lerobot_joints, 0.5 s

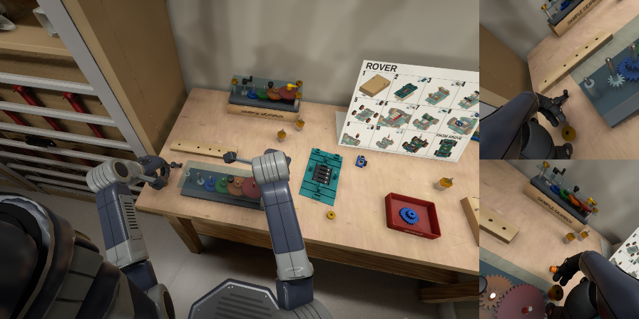R joints -71 24 44 92 -35 -76 29, 475 8 82, 0 0 -100, 99 -10 0, 34, tips 15 22 124, 23 71 125, 6 72 125, -10 40 66, -21 39 59. L joints 92 -2 -56 104 21 -73 -38, 412 346 33, 0 0 -100, -100 1 0, 34, tips 15 -23 125, 24 -71 125, 6 -72 126, -10 -40 66, -21 -39 60. Torso joints 655. Base. Head 12 55. Camera 102 16 685, 56 12 -82, 21 -98 0
{"right_j1.pos": -70.8, "right_j2.pos": 24.2, "right_j3.pos": 43.9, "right_j4.pos": 91.8, "right_j5.pos": -35.3, "right_j6.pos": -76.5, "right_j7.pos": 28.8, "right_grip.pos": 36, "right_thumb_x.pos": 15.3, "right_thumb_y.pos": 22.1, "right_thumb_z.pos": 124.0, "right_index_x.pos": 23.5, "right_index_y.pos": 71.1, "right_index_z.pos": 125.2, "right_middle_x.pos": 6.4, "right_middle_y.pos": 71.8, "right_middle_z.pos": 124.9, "right_ring_x.pos": -9.8, "right_ring_y.pos": 40.1, "right_ring_z.pos": 66.0, "right_little_x.pos": -21.4, "right_little_y.pos": 38.9, "right_little_z.pos": 59.3, "left_j1.pos": 91.9, "left_j2.pos": -1.6, "left_j3.pos": -56.1, "left_j4.pos": 103.6, "left_j5.pos": 20.6, "left_j6.pos": -72.5, "left_j7.pos": -37.5, "left_grip.pos": 35, "left_thumb_x.pos": 15.0, "left_thumb_y.pos": -22.6, "left_thumb_z.pos": 124.7, "left_index_x.pos": 24.2, "left_index_y.pos": -71.2, "left_index_z.pos": 125.3, "left_middle_x.pos": 6.0, "left_middle_y.pos": -71.5, "left_middle_z.pos": 125.5, "left_ring_x.pos": -9.6, "left_ring_y.pos": -40.0, "left_ring_z.pos": 65.7, "left_little_x.pos": -21.4, "left_little_y.pos": -38.6, "left_little_z.pos": 59.9, "t1.pos": 654.7, "forward.pos": 0.0, "left.pos": 0.0, "turn_left.pos": 0.0, "pan.pos": 12.0, "tilt.pos": 55.1}

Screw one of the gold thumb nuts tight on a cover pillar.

{"right_j1.pos": -50.6, "right_j2.pos": 24.7, "right_j3.pos": 41.9, "right_j4.pos": 90.5, "right_j5.pos": 9.2, "right_j6.pos": -82.4, "right_j7.pos": -44.6, "right_grip.pos": 36, "right_thumb_x.pos": 15.4, "right_thumb_y.pos": 22.2, "right_thumb_z.pos": 124.0, "right_index_x.pos": 23.5, "right_index_y.pos": 71.1, "right_index_z.pos": 125.2, "right_middle_x.pos": 6.5, "right_middle_y.pos": 72.4, "right_middle_z.pos": 124.9, "right_ring_x.pos": -9.8, "right_ring_y.pos": 39.9, "right_ring_z.pos": 66.0, "right_little_x.pos": -21.2, "right_little_y.pos": 38.9, "right_little_z.pos": 59.4, "left_j1.pos": 91.9, "left_j2.pos": -1.6, "left_j3.pos": -56.1, "left_j4.pos": 103.5, "left_j5.pos": 20.6, "left_j6.pos": -72.4, "left_j7.pos": -37.6, "left_grip.pos": 35, "left_thumb_x.pos": 15.1, "left_thumb_y.pos": -22.7, "left_thumb_z.pos": 124.7, "left_index_x.pos": 24.2, "left_index_y.pos": -71.3, "left_index_z.pos": 125.3, "left_middle_x.pos": 6.0, "left_middle_y.pos": -71.3, "left_middle_z.pos": 125.7, "left_ring_x.pos": -9.6, "left_ring_y.pos": -40.0, "left_ring_z.pos": 65.8, "left_little_x.pos": -21.3, "left_little_y.pos": -38.6, "left_little_z.pos": 60.0, "t1.pos": 655.2, "forward.pos": 0.1, "left.pos": 0.0, "turn_left.pos": 0.0, "pan.pos": 11.9, "tilt.pos": 55.0}
